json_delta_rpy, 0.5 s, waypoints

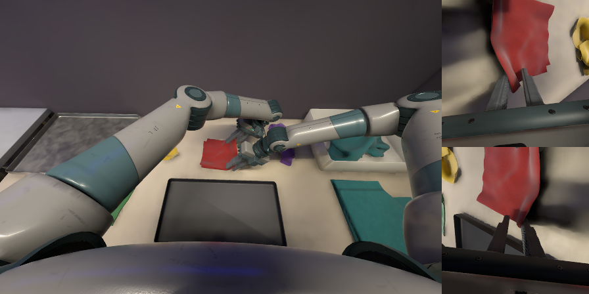R 461 -37 35, 0 58 -82, 0 -82 -58, 26. L 604 -37 32, 0 58 -82, 1 82 58, 26. Base. Camera 128 0 679, 56 2 -83, 3 -100 0

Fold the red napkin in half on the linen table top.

{"right": {"position": {"x": -0.6, "y": -58.3, "z": 31.7}, "rotation": {"roll": -23.1, "pitch": 0.0, "yaw": 0.0}}, "left": {"position": {"x": 0.1, "y": -59.3, "z": 33.5}, "rotation": {"roll": -23.5, "pitch": 0.0, "yaw": -0.1}}, "base": {"forward": -0.1, "left": 0.0, "turn_left": 0.0}}
